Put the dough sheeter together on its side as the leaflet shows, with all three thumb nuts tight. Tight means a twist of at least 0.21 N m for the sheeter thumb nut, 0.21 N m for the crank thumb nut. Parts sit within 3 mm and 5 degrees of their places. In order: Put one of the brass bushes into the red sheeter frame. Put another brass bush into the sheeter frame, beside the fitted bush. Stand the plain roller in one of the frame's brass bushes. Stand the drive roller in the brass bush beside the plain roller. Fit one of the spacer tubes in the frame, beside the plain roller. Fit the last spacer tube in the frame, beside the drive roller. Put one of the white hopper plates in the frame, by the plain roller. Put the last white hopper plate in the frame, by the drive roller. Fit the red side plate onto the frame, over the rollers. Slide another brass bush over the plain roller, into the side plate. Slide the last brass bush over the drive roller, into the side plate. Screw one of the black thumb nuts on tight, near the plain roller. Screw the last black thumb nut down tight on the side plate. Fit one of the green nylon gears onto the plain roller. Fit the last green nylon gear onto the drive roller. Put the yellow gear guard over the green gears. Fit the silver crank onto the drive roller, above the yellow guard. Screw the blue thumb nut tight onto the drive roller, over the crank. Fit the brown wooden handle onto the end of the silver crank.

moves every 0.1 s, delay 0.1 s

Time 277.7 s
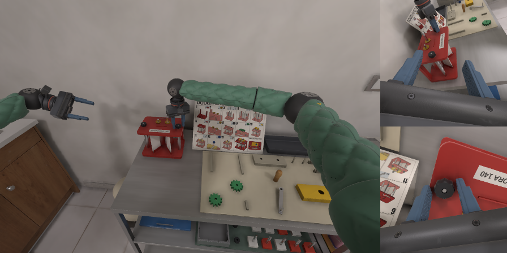C536 R481628427500600501414500449041e596568370 L387591406595530509490555417065e317574274

R501498499500487500500
hold
R501499499500500500475
R502498499
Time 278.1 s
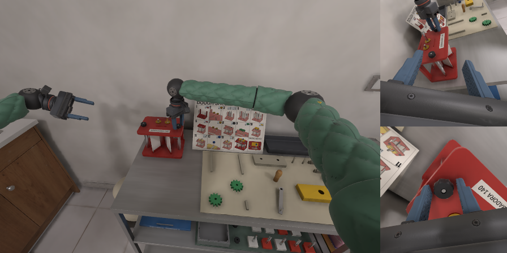C536 R481628427500600501433500426041e596566370 L387591406595530509490555417065e317574274

hold
hold
hold
hold
R502498499500522500500
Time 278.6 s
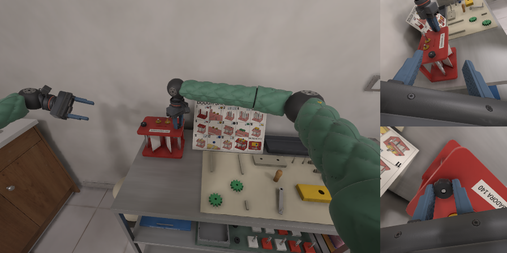C536 R481628427500600501433500426029e596566370 L387591406595530509490555417065e317573274

R501498499500544501500
R501498499500554501500e491507502
R502498499500555501500
R502498499500556501500e492505502
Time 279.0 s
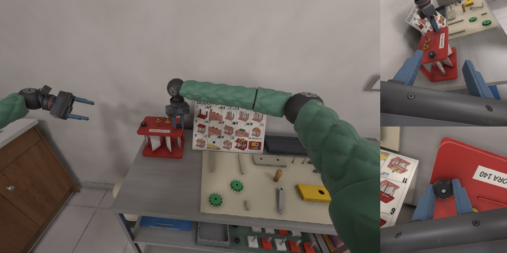C536 R481628426500600501406500467029e596568370 L387591405595530509490555417065e317573274

R502498499500555501500
R502498499500554501500
R502498499500555501500e491508502
R501498499500555501500
